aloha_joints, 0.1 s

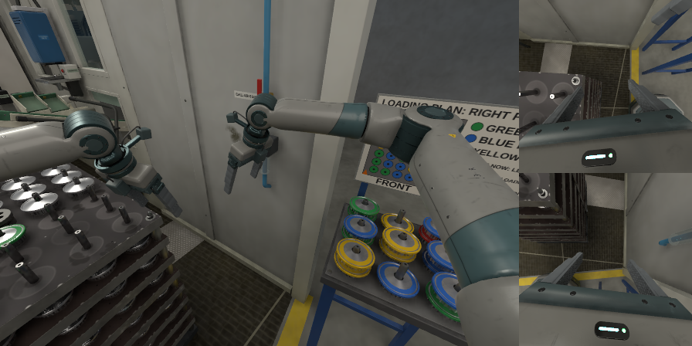R joints 101 34 -94 94 90 -74 28, 714 -125 169, 28 19 -94, 55 -84 0, 108. L joints 99 38 -89 106 88 -77 34, 652 119 170, 27 -20 -94, -59 -81 0, 108. Torso joints 662. Base. Camera 145 -25 561, 82 -23 -53, -27 -96 0
[1.735, 0.655, -1.558, 1.859, 1.533, -1.346, 0.592, 0.85, 1.768, 0.585, -1.636, 1.641, 1.572, -1.291, 0.494, 0.85, 0.662, 0.000, 0.000, 0.000]

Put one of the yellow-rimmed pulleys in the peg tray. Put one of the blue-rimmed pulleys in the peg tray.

[1.735, 0.656, -1.558, 1.860, 1.531, -1.345, 0.593, 0.85, 1.768, 0.584, -1.636, 1.642, 1.571, -1.291, 0.496, 0.85, 0.662, -0.029, -0.039, -0.125]
